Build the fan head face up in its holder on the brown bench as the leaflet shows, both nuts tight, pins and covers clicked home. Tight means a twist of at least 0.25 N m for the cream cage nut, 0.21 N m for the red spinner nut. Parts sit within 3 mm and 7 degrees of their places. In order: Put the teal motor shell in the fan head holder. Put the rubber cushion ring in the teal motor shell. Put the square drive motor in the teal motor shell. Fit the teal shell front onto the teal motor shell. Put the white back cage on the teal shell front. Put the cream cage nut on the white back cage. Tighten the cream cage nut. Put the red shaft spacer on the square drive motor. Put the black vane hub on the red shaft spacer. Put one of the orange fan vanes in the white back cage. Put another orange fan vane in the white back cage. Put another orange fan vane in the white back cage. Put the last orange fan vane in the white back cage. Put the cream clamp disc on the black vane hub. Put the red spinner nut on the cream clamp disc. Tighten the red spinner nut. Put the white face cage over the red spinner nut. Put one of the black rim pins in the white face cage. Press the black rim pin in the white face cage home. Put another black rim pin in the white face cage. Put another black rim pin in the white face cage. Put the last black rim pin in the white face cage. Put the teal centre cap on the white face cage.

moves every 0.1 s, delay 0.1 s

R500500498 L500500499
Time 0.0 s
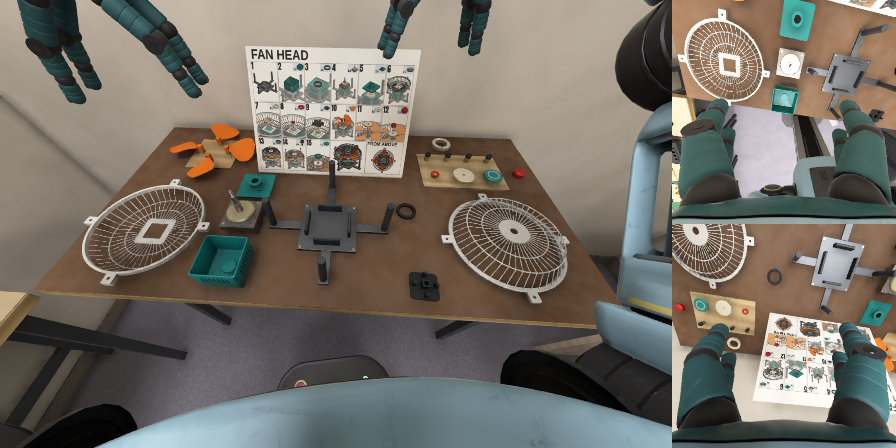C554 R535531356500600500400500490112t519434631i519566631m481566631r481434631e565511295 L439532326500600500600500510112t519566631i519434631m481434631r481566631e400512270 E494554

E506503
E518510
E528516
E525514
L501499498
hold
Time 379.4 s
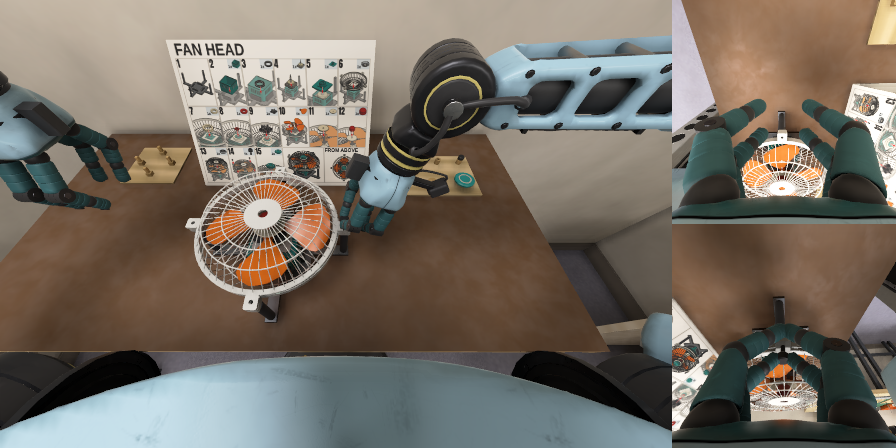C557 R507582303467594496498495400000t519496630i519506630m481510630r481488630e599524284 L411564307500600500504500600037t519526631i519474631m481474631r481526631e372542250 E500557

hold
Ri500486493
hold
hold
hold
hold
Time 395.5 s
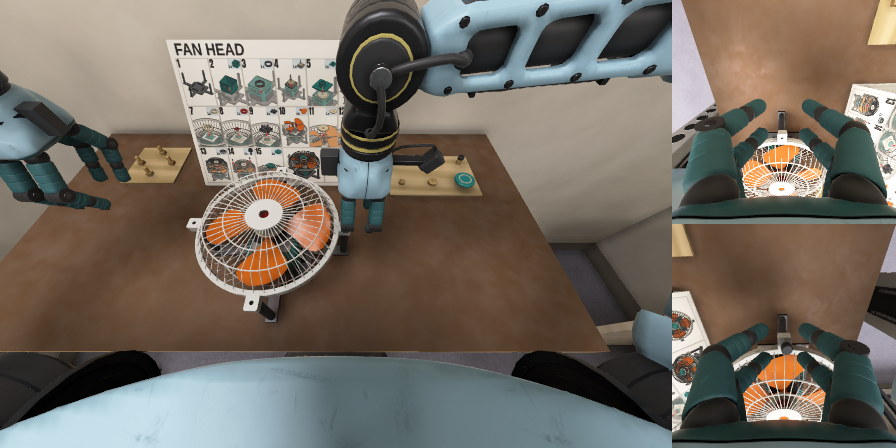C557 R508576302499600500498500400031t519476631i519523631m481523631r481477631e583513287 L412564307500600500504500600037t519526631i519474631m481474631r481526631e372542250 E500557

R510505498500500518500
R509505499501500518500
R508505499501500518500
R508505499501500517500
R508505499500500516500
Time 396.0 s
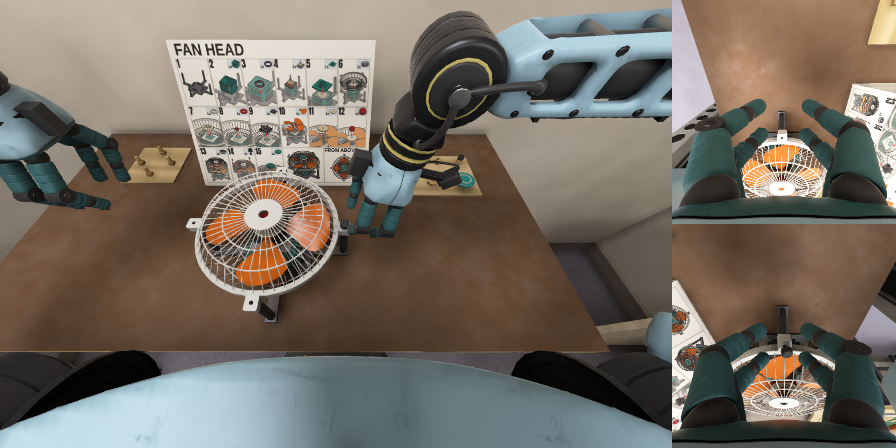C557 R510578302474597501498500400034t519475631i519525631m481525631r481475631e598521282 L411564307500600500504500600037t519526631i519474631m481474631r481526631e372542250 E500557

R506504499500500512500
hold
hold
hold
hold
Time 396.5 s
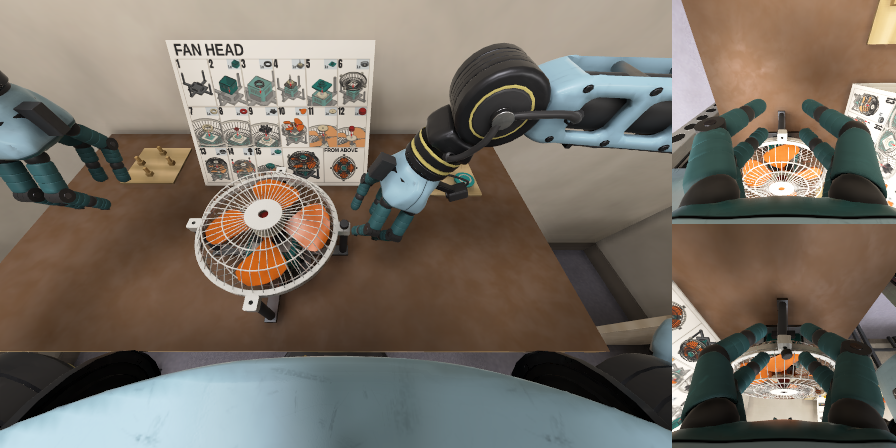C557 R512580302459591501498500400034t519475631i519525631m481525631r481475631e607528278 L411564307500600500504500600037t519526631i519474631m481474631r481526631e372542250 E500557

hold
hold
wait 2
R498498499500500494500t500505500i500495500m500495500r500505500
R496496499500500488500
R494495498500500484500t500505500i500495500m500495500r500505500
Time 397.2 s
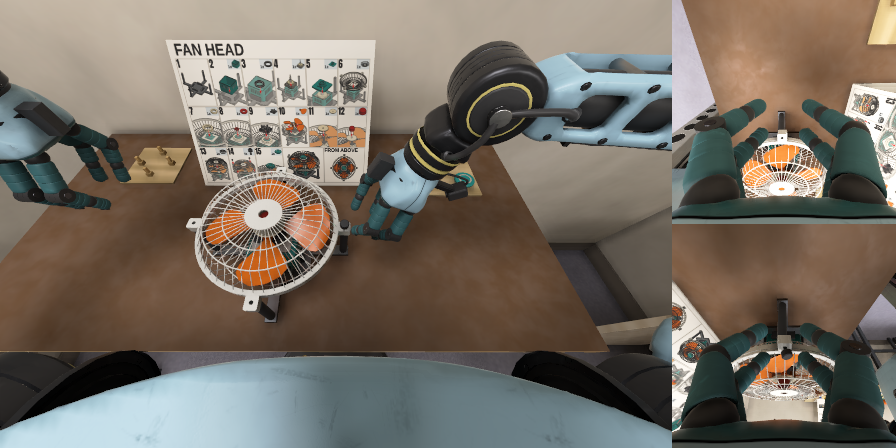C557 R511580302462593501498500400030t519477631i519523631m481523631r481477631e606527278 L411564307500600500504500600037t519526631i519474631m481474631r481526631e372542250 E500557

R492495498500500483500t500507498i500489497m500489497r500512497
R492495498500500483500t500501500i500499500m500499500r500502500
R492495499499500482500t500508497i500488496m500488496r500511496e461476513
R493495499499500482500t500503501i500498501m500498501r500502501
R493495499500500483500i500497501m500498501r500502501
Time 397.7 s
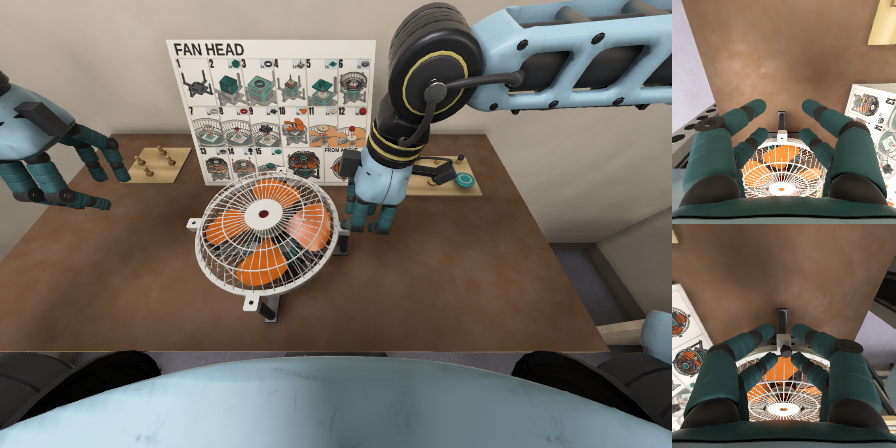C557 R509578302487599500498500400012t519485630i519513629m481513629r481487629e592518285 L411564307500600500504500600037t519526631i519474631m481474631r481526631e372542250 E500557

R495497499500500488500t500501502i500499502m500499502r500501502
Rt500504501i500497501m500497501r500503501
R501503499t500505500i500496500m500496500r500504500
R502505499t500506500i500495500m500495500r500505500
R502506499t500506500i500495500m500495500r500505500
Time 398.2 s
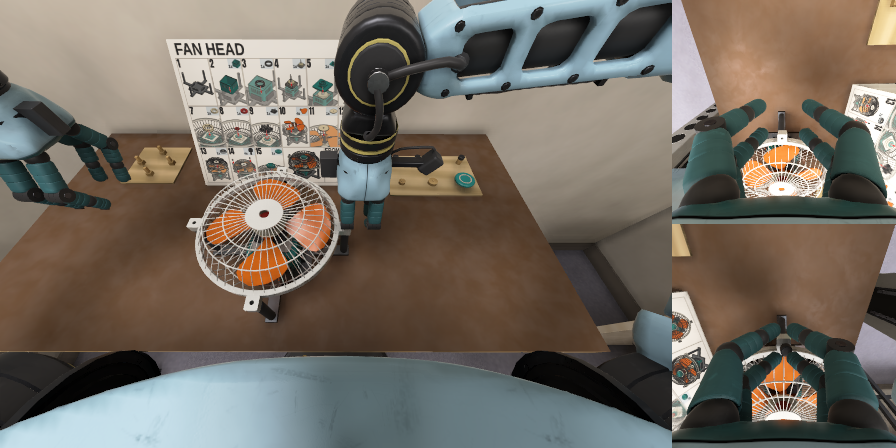C557 R508577302501600499498499400004t519490631i519510631m481510631r481490631e582513287 L412564307500600500504500600037t519526631i519474631m481474631r481526631e372542250 E500557

R501506499t500505500i500495500m500495500r500505500
R500507499t500505498i500494498m500494498r500506498
R501508500t500516492i500478488m500478488r500522488
R501511501t500526483i500463472m500464473r500537472
R501513501t500531476i500458460m500458461r500543460
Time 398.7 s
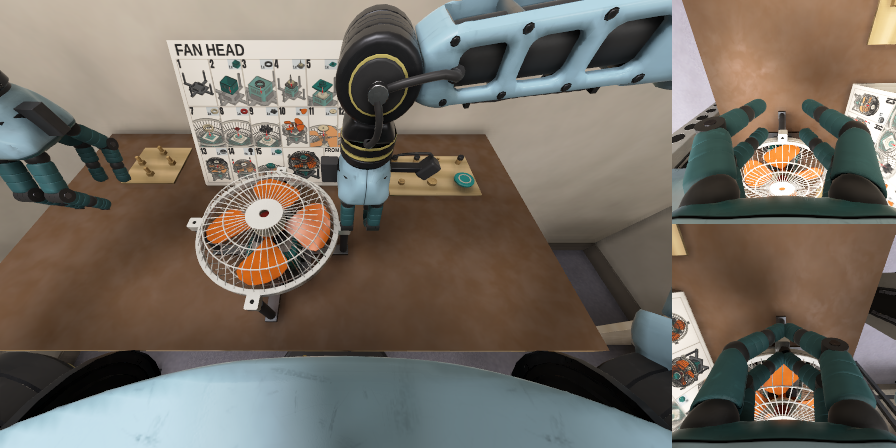C557 R507579303500600500498500400000t519497630i519504630m481503629r481495631e582513289 L411564307500600500504500600037t519526631i519474631m481474631r481526631e372542251 E500557

R501512500t500529477m500461464
Rr500543459
R501500497t500526481i500458460m500466469
R501494498t500524482i500458460m500467469r500542460
R501487499t500511492i500467474m500479484r500533474
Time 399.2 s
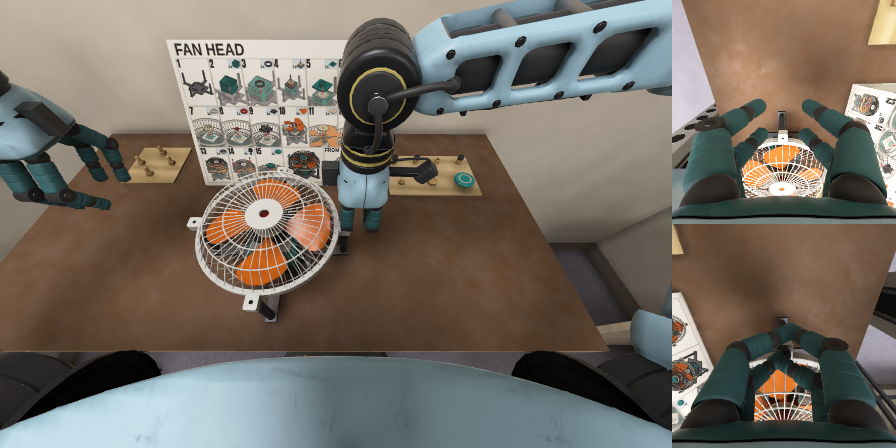C557 R507581303500600500498500400000t519504625i519506631m481496624r481494631e582514289 L411564307500600500504500600037t519526631i519474631m481474631r481526631e372542251 E500557

R501483499t500491503i500493493m500504501r500507493
R501487498t500475506i500514499m500524506r500486499
Rt500475506i500516500m500526507r500485500
Rm500522505
hold
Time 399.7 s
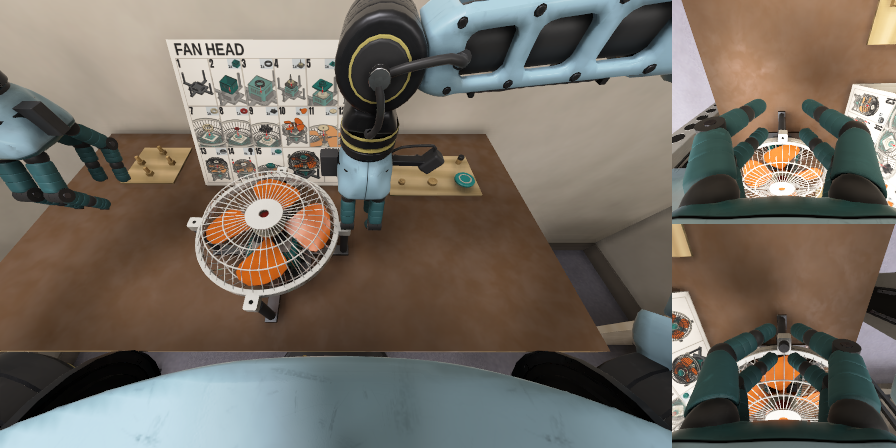C557 R507576302500600500498500400020t519481631i519518631m481516630r481482631e582513288 L411564307500600500504500600037t519526631i519474631m481474631r481526631e372542250 E500557

hold
hold
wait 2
R511496509500493500500
R522493520500485500500
R535492533500475501500
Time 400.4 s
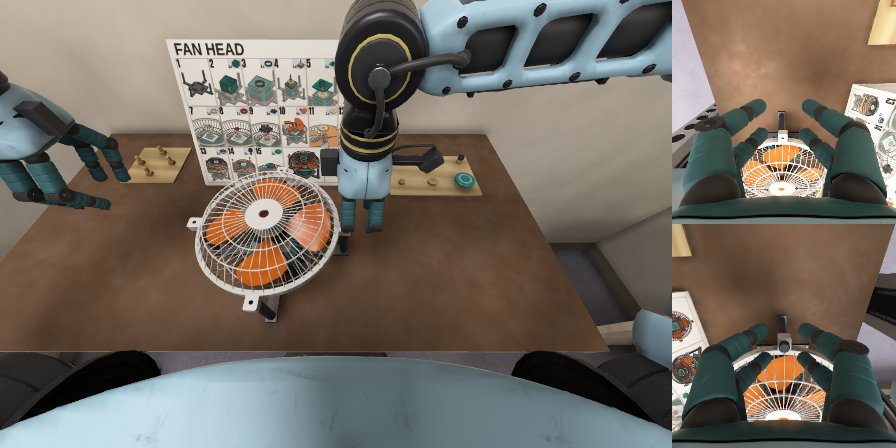C557 R508576303500600499499499400029t519477631i519523631m481523631r481477631e582513287 L412564307500600500504500600037t519526631i519474631m481474631r481526631e372542250 E500557

R543494539500467500500
R547497543501460500500e528520496
R548499544501456500500e524519496
R548501544501453500500
R547502544501452499500
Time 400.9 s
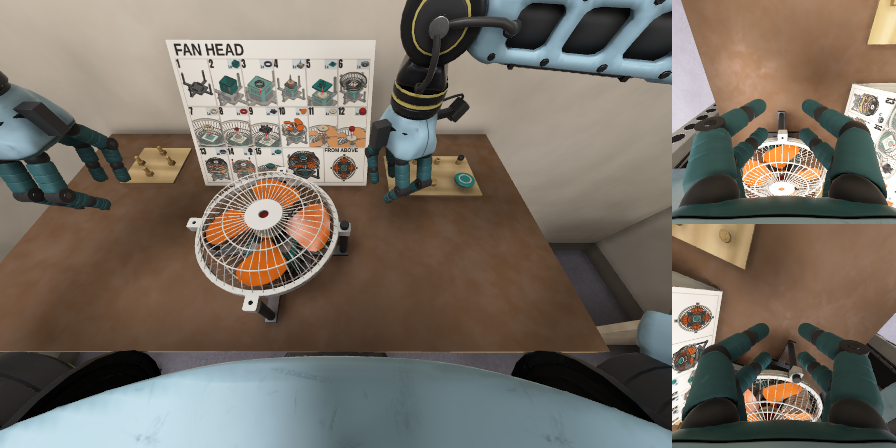C557 R525574319499600499546499411029t519477631i519523631m481523631r481477631e594521286 L411564307500600500504500600037t519526631i519474631m481474631r481526631e372542250 E500557

R546503543501451499500
R545504542501451499500
R545505541501450500500
R544506540501450500500
R544507540501450500500e501510503
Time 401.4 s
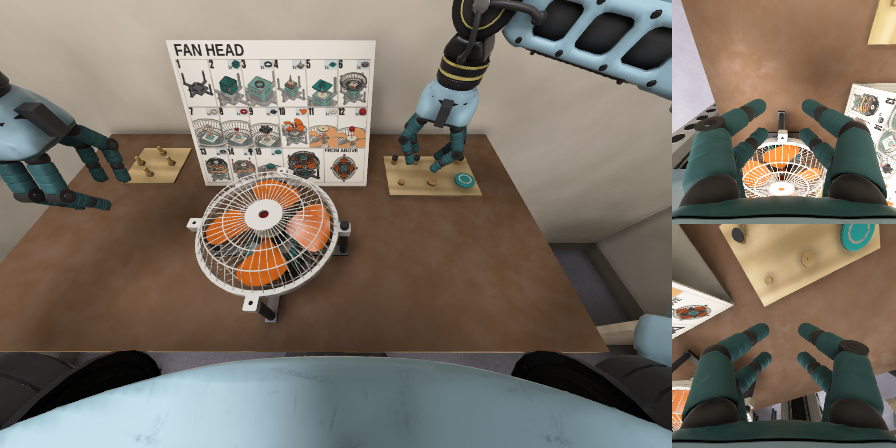C557 R544576337500600499593500463029t519477631i519523631m481523631r481477631e600529285 L411564307500600500504500600037t519526631i519474631m481474631r481526631e372542250 E500557

R544509541502450499500
R545511542502450499500
R545513543502451500500
R546516543501452500500
R545520542501454500500
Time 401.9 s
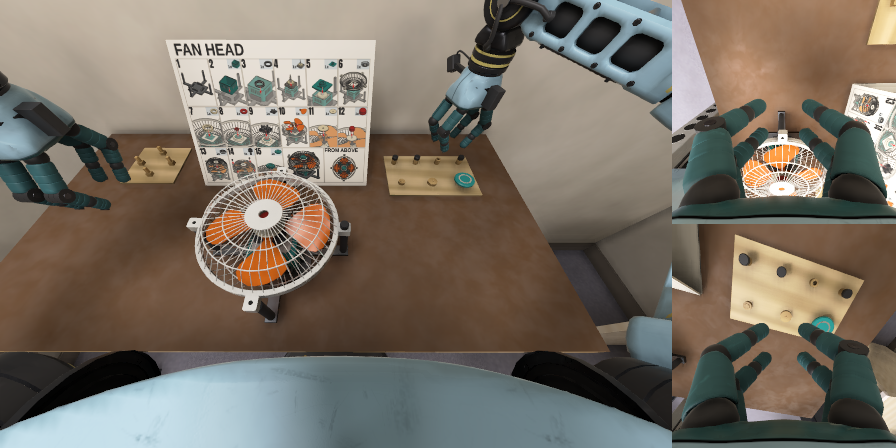C557 R563579355500600499594501534029t519477631i519523631m481523631r481477631e599534288 L411564307500600500504500600037t519526631i519474631m481474631r481526631e372542250 E500557

R542528539502458499500
R536534534502462499500
R526537525502471499500
R516534515502481499500
R508523507502490499500
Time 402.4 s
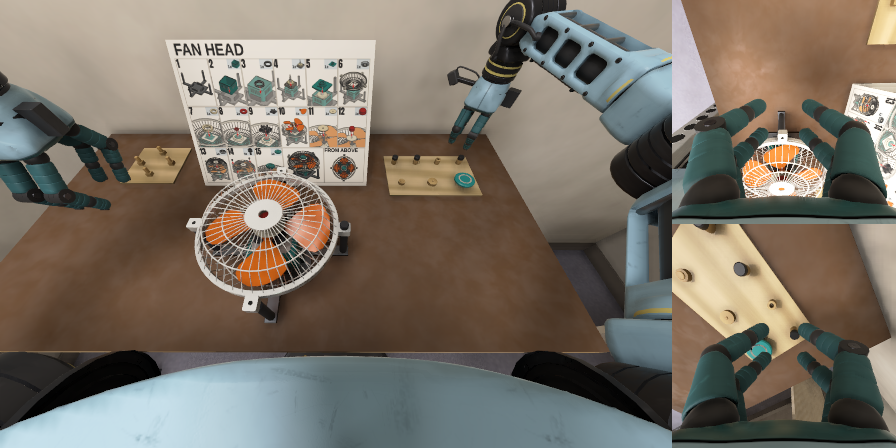C557 R578590369499600499562501579029t519477631i519523631m481523631r481477631e591541295 L411564307500600500504500600037t519526631i519474631m481474631r481526631e372542250 E500557

hold
hold
R500500499
R500500499500500500500
hold
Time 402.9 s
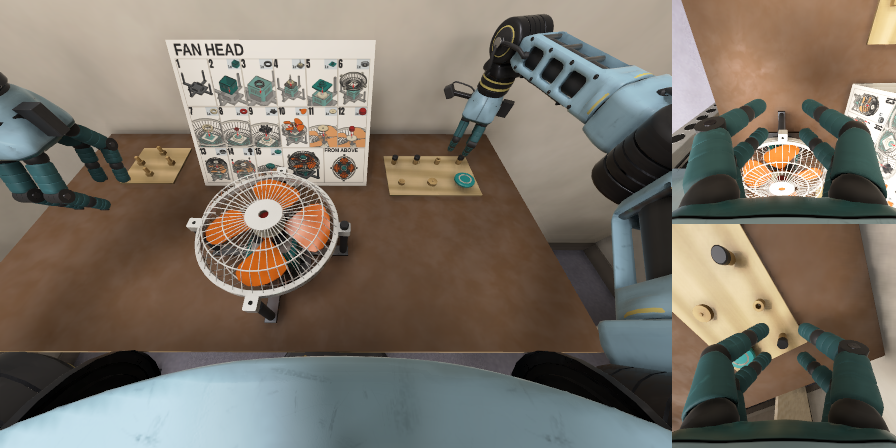C557 R581597372500600500551500586029t519477631i519523631m481523631r481477631e590544296 L411564306500600500504500600037t519526631i519474631m481474631r481526631e372542250 E500557

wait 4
R500499499
R499499499
hold
hold
hold
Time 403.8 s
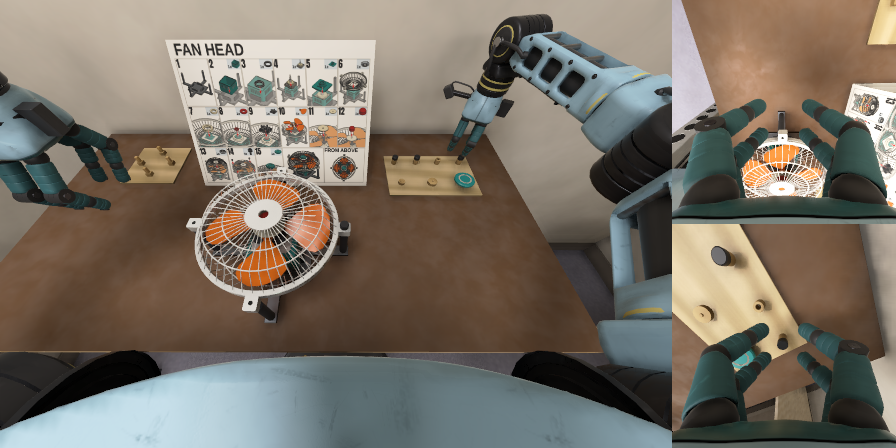C557 R581597372500600500551500586029t519477631i519523631m481523631r481477631e590544296 L411564307500600500504500600037t519526631i519474631m481474631r481526631e372542250 E500557

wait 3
R500506498
R500514497
R500519497
R500519498t500506500i500493500m500494500r500507500
R500513498t500512500i500488500m500488500r500512500
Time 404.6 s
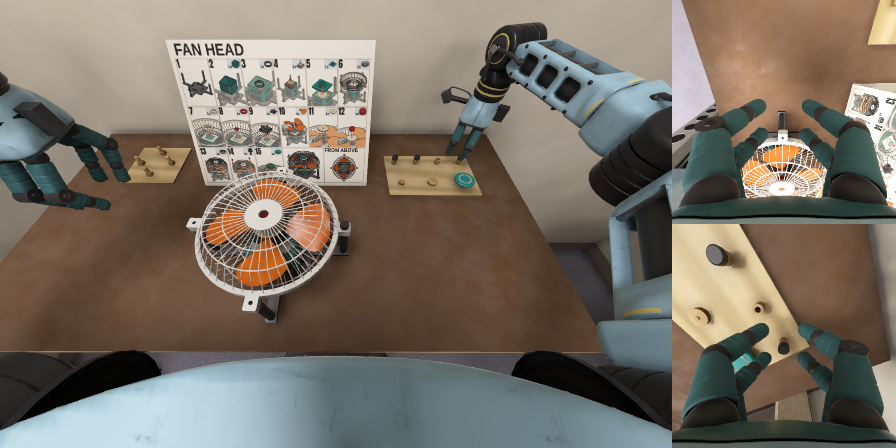C557 R581600372500600500551500586029t519477631i519523631m481523631r481477631e591545296 L411564307500600500504500600037t519526631i519474631m481474631r481526631e372542250 E500557

R500507498m500488500
R500503498t500503499i500494498m500495499r500506498
Rt500505497i500490495m500490496r500511495
Rt500508496i500486493m500485493r500516493
R501500499i500487494m500484493r500516493
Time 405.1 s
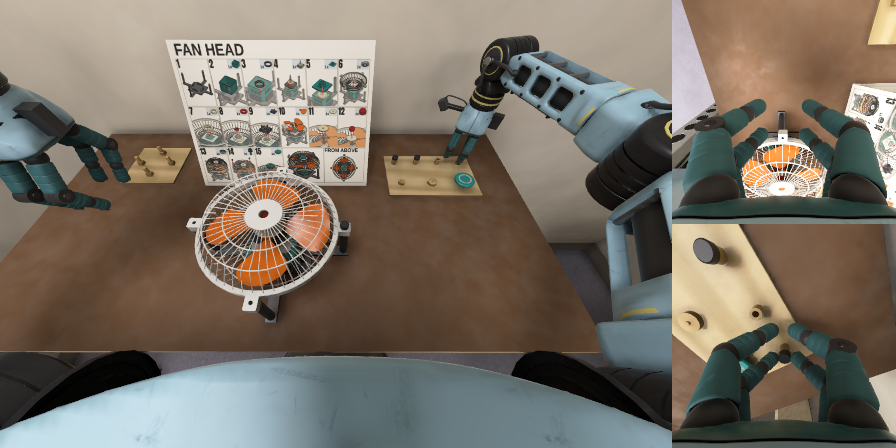C557 R581604372500600500551500586007t519488630i519511630m481515631r481487631e591547296 L411564307500600500504500600037t519526631i519474631m481474631r481526631e372542250 E500557

R501498499
R501497499t500501500i500497500m500489496r500512496
R500494499t500503499i500495498m500486494r500514494
R500491499m500485494r500515494
R500483499t500504498i500494497r500516493
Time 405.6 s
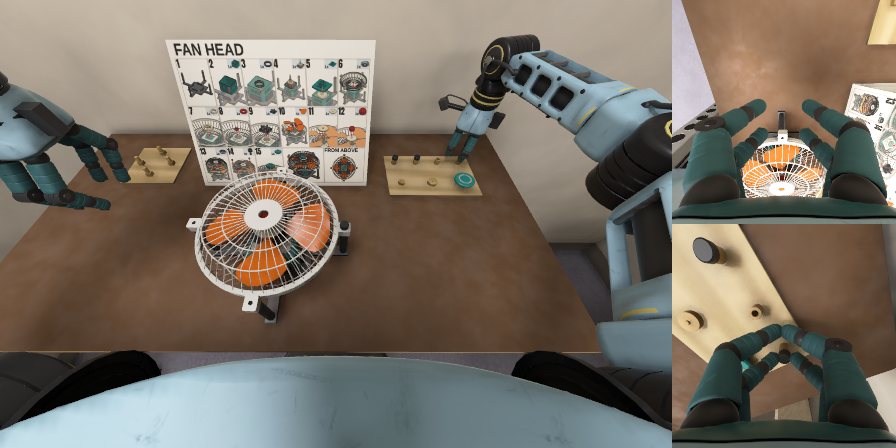C557 R581604372500600500551500586000t519491629i519504628m481514630r481487631e591547296 L411564307500600500504500600037t519526631i519474631m481474631r481526631e372542250 E500557

R500475497
R500466492500495500500t500504498
R500461484499489501500
R501463475498484501500
R501470469498483501500e523485481
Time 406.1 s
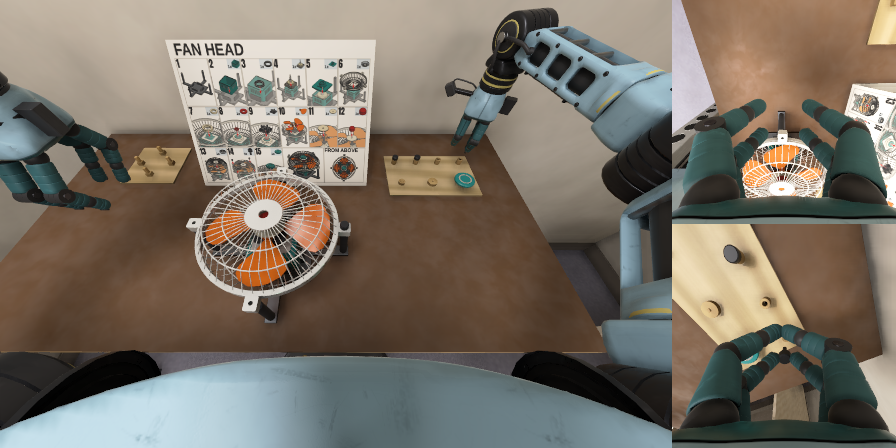C557 R581593370500600500547500588000t519492628i519504628m481514630r481487631e593542294 L411564306500600500504500600037t519526631i519474631m481474631r481526631e372542250 E500557

R500482475498488501500
R500491485
hold
R500499498499499500500
hold
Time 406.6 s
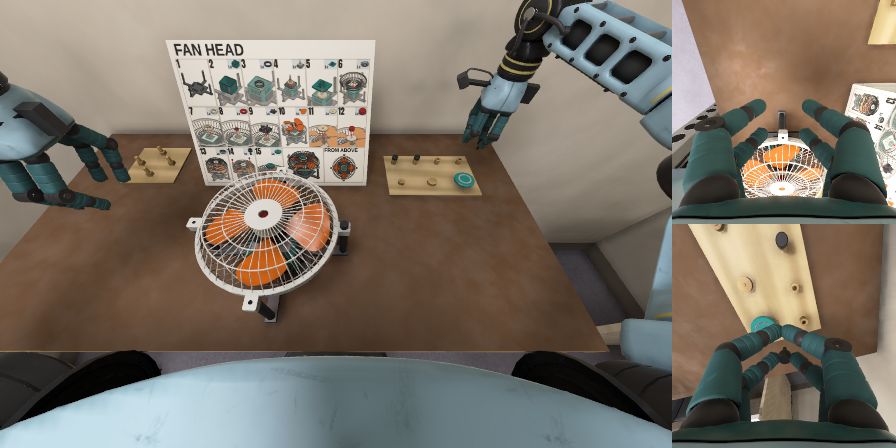C557 R581585362499600498533502594000t519492628i519504628m481514630r481487631e599538289 L411564307500600500504500600037t519526631i519474631m481474631r481526631e372542250 E500557

hold
hold
R500500499
hold
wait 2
B497503500
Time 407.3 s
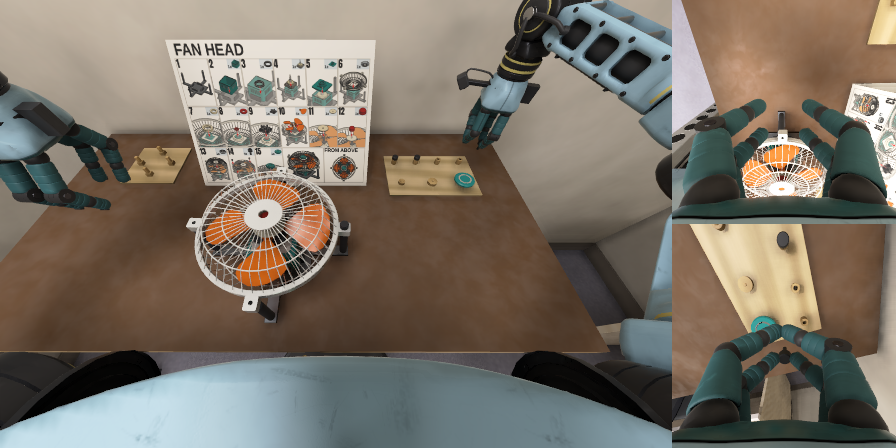C557 R581585362499600498532502595000t519492628i519504628m481514630r481487631e599538289 L411564307500600500504500600037t519526631i519474631m481474631r481526631e372542250 E500557

B488510500
B476521500
B466530500
B460536500
B458537500
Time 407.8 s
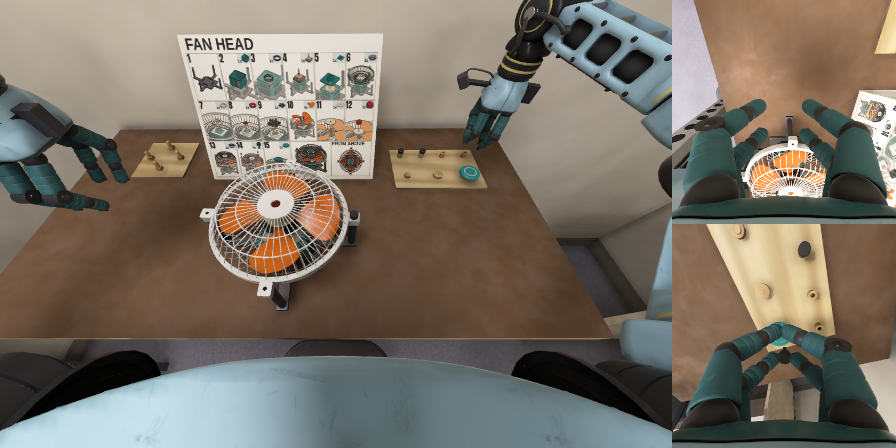C558 R580586361499600497532503595000t519492628i519504628m481514630r481487631e596538285 L411564306499600500504501600037t519526631i519474631m481474631r481526631e369542246 E500557

B461534499
B469527499
B481517500
hold
hold
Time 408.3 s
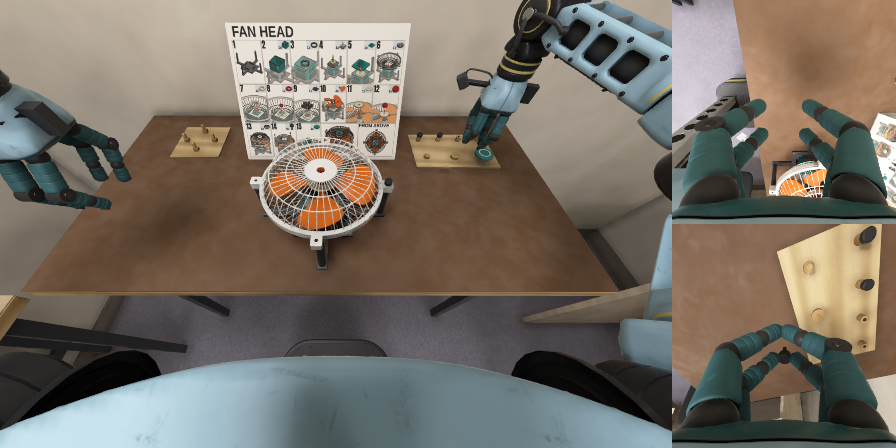C557 R581585363500600498532502595000t519492628i519504628m481514630r481487631e600538291 L412564307500600500504500600037t519526631i519474631m481474631r481526631e373542252 E500557

hold
hold
hold
hold
hold
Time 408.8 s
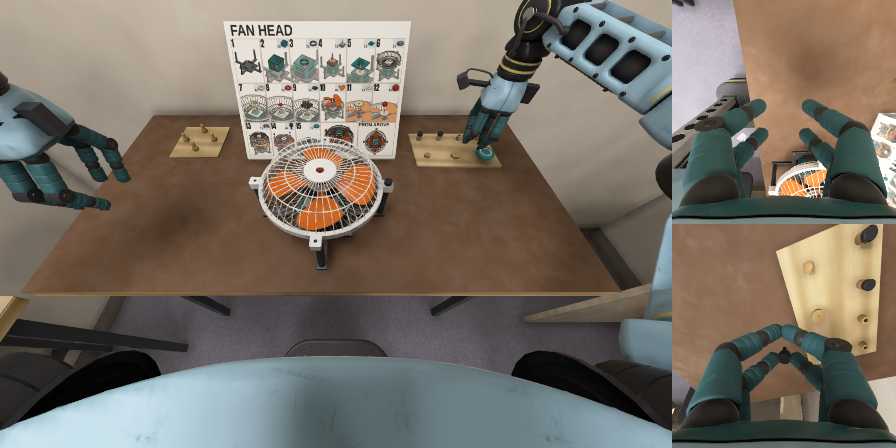C557 R581586362499600498532503595000t519492628i519504628m481514630r481487631e599538288 L411564306500600500504500600037t519526631i519474631m481474631r481526631e372542250 E500557

hold
hold
hold
hold
hold
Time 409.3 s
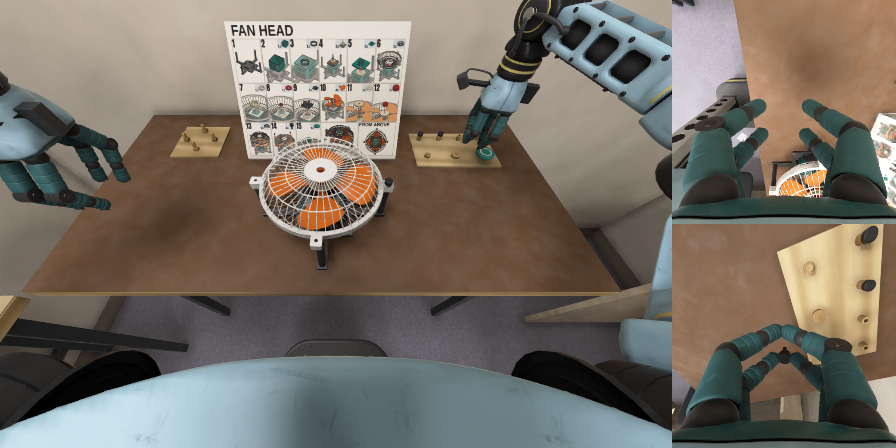C557 R581585362499600498532502595000t519492628i519504628m481514630r481487631e599538289 L411564307500600500504500600037t519526631i519474631m481474631r481526631e372542250 E500557

hold
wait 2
R492487492500496500500
R482476485499491501500
R469468475498485501500
R460469467497480502500
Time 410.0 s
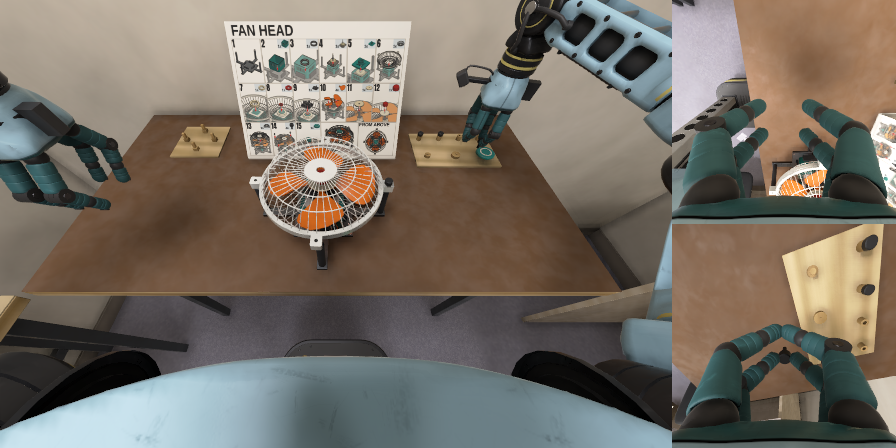C557 R578582360499600498528503596000t519492628i519504628m481514630r481487631e600537288 L411564307500600500504500600037t519526631i519474631m481474631r481526631e372542250 E500557

R455473463497478502500
R453477462496477502500
R454482463496477502500
R455485464496476503500
R457487465496476504500
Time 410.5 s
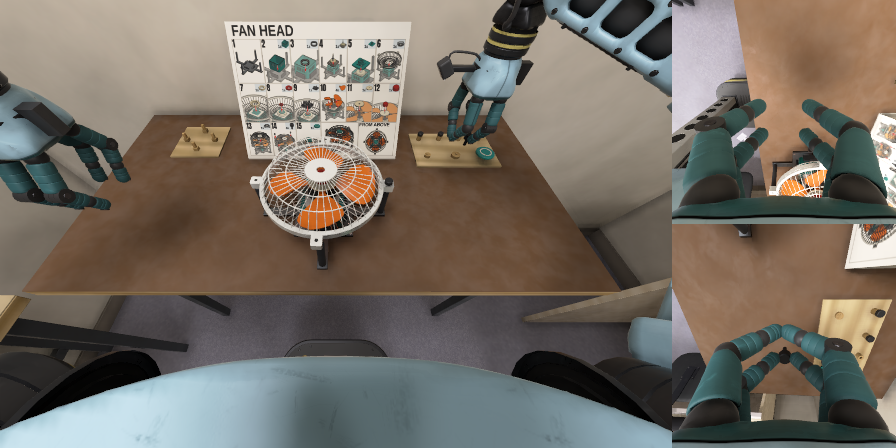C557 R560571346499600494498506600000t519492628i519504628m481514630r481487631e600533286 L411564307500600500504500600037t519526631i519474631m481474631r481526631e372542250 E500557

R459489466496476504500e492493504
R459490467496476504500
R459492467497476504500
R459493467497476504500
R460493467497476504500
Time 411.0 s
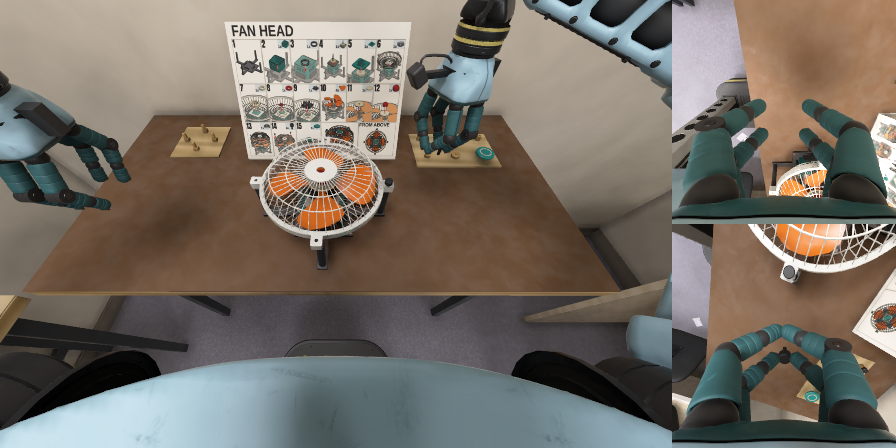C557 R542567333497599489463510593000t519492628i519504628m481514630r481487631e597530288 L411564307500600500504500600037t519526631i519474631m481474631r481526631e372542250 E500557

R460494467497477505500
R459495467497477505500
R458497467497477505500e480495510
R458498466497476505500
R457498465497476506500
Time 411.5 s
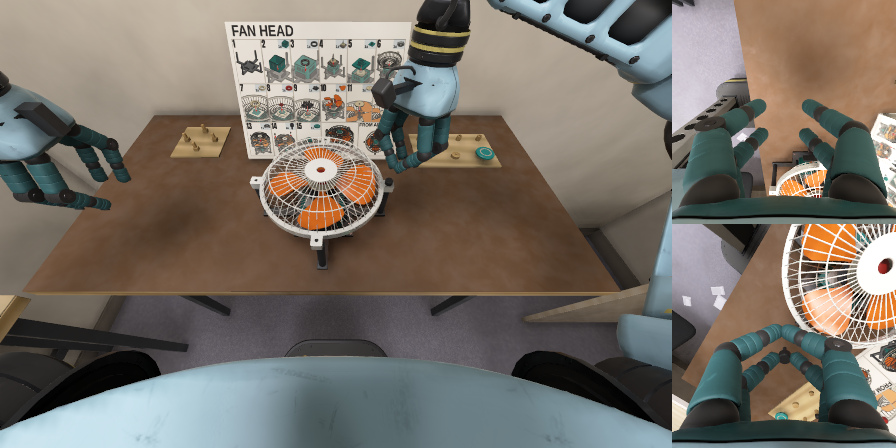C557 R524564319496599484434509574000t519492628i519504628m481514630r481487631e591529292 L411564307500600500504500600037t519526631i519474631m481474631r481526631e372542250 E500557

R456499464497477506500
R454502462497477506500
R452506461497477506500
R451514460497477507500e465505513
R453522462497479507500e466508512
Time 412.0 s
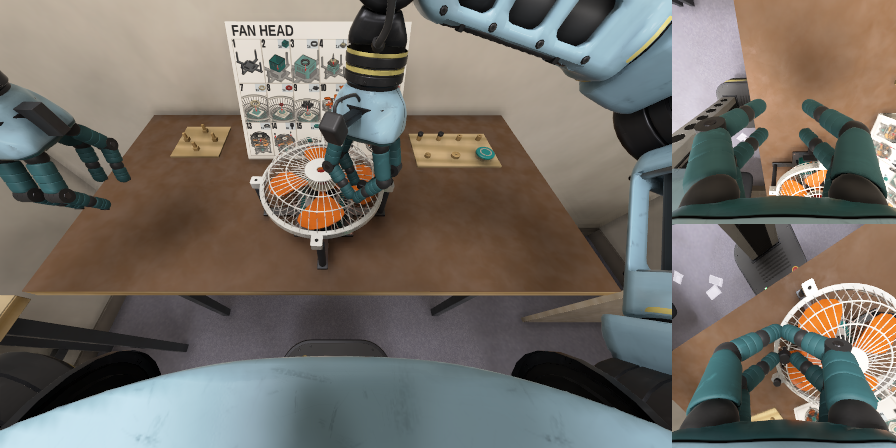C557 R505565304496598480412506547000t519492628i519504628m481514630r481487631e579528297 L411564307500600500504500600037t519526631i519474631m481474631r481526631e372542250 E500557

R463529470498483506500e474511510
R476531479498488504500
R488523489499494503500
hold
hold
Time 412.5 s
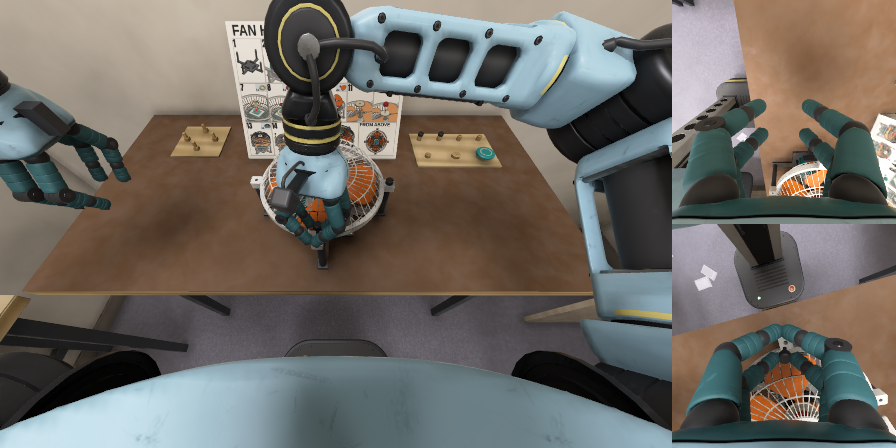C557 R490575293495597475403501525000t519492628i519504628m481514630r481487631e569532301 L412564307500600500504500600037t519526631i519474631m481474631r481526631e373542250 E500557

hold
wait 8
R502500499
hold
hold
hold
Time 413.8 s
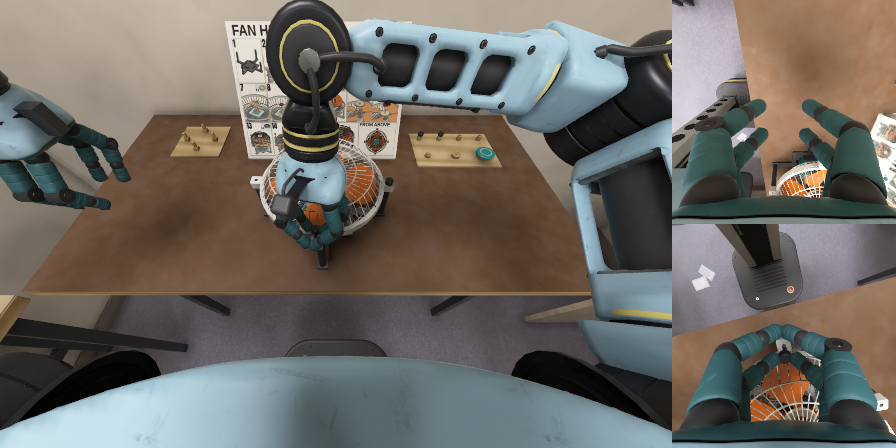C557 R490576293494597475403500525000t519492628i519504628m481514630r481487631e569533301 L412564307500600500504500600037t519526631i519474631m481474631r481526631e372542250 E500557

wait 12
R501501498
R501503497
R502504497
R502504499
R502504500
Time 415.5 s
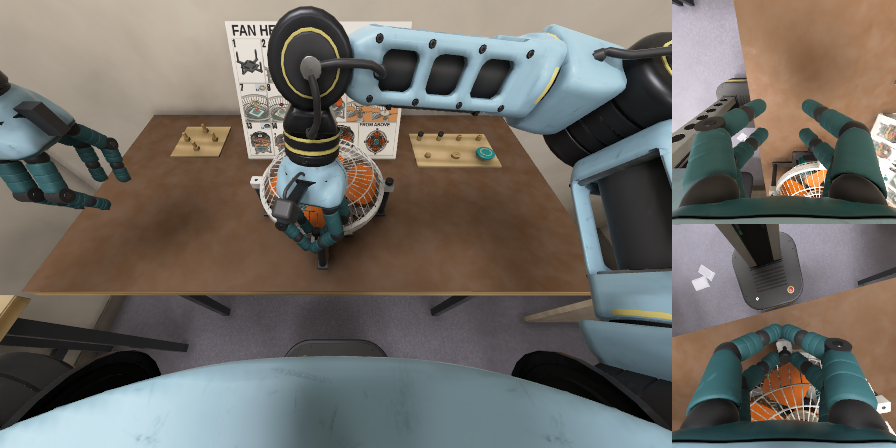C557 R490577292494597475403500525000t519492628i519504628m481514630r481487631e569533301 L412564307500600500504500600037t519526631i519474631m481474631r481526631e372542250 E500557

R501503501501499500500
R501503500503499500500
R500502498505500499500
R500502496509500498500
R500502495511500498500
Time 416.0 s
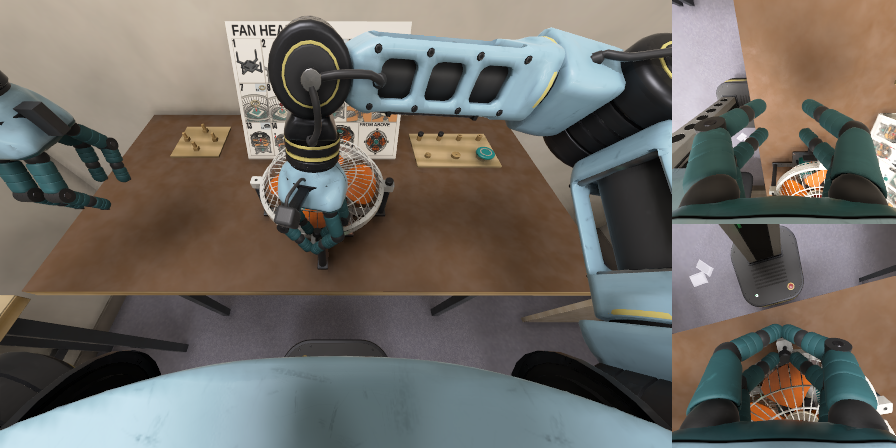C557 R490579293494597478403500525000t519492628i519504628m481514630r481487631e569533301 L412564307500600500504500600037t519526631i519474631m481474631r481526631e372542250 E500557

R500501495511500498500
R500501495509500498500
hold
hold
hold
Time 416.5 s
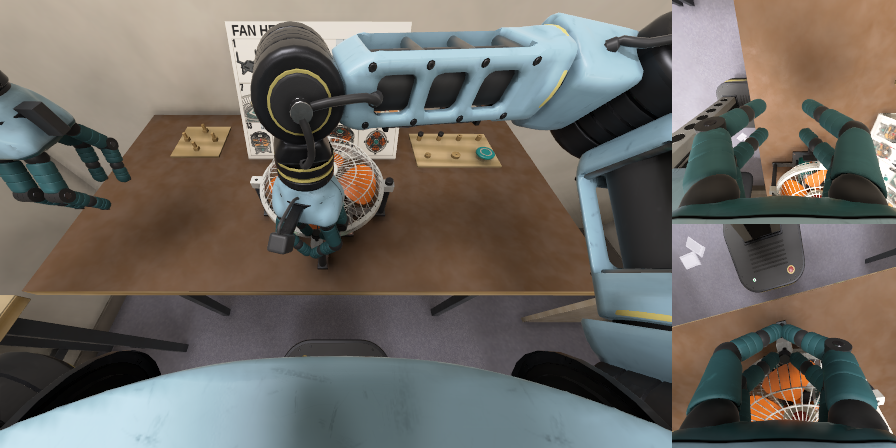C557 R490579292498600492403500525000t519492628i519504628m481514630r481487631e567529301 L412564307500600500504500600037t519526631i519474631m481474631r481526631e372542250 E500557

hold
hold
R501501498503500499500
R501502497506500499500
R501503497506500499500
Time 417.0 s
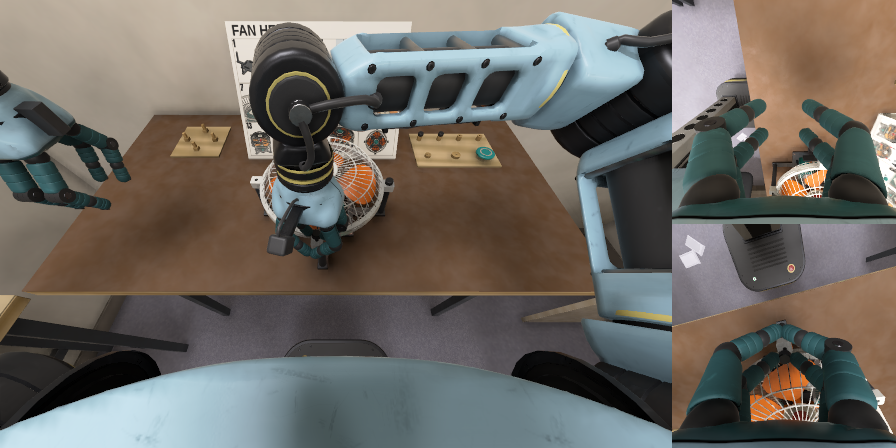C557 R490579292498600492403500525000t519492628i519504628m481514630r481487631e567529300 L412564307500600500504500600037t519526631i519474631m481474631r481526631e372542250 E500557

R501504498
R501505499
R501506499
hold
R501503499
